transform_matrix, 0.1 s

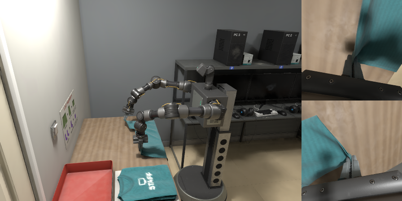R 751 -255 88, 37 1 -93, 93 2 37, 3. L 641 223 68, 0 0 -100, -100 -2 0, 3. Base. Camera 759 1501 1025, -14 -91 -39, -99 14 2
right matrix: -0.021 0.930 0.368 0.751 1.000 0.020 0.007 -0.255 -0.001 0.368 -0.930 0.088; gripper: 0.003
left matrix: 0.015 -1.000 -0.001 0.641 -1.000 -0.015 0.000 0.223 0.000 0.001 -1.000 0.068; gripper: 0.003
base: 0.000 0.000 0.000

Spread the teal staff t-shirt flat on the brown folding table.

right matrix: -0.020 0.928 0.371 0.751 1.000 0.019 0.008 -0.255 0.000 0.371 -0.929 0.088; gripper: 0.000
left matrix: 0.015 -1.000 0.001 0.641 -1.000 -0.015 0.000 0.223 0.000 -0.001 -1.000 0.068; gripper: 0.000
